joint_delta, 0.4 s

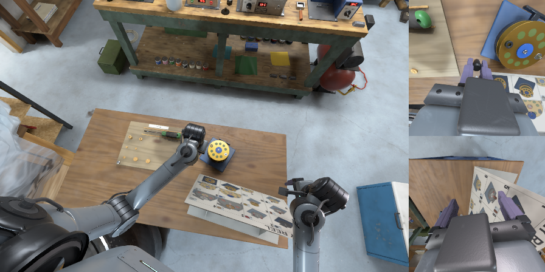R joints 1 16 -19 113 40 -114 40, 401 -245 199, 0 0 -100, -86 -51 0, 94. L joints 0 2 -18 95 30 -95 -6, 418 180 96, 0 0 -100, 11 -99 0, 19. Torso joints 654. Base. Camera 210 27 912, 33 18 -93, 47 -88 0

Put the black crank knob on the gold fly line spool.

L579521375468705449757481
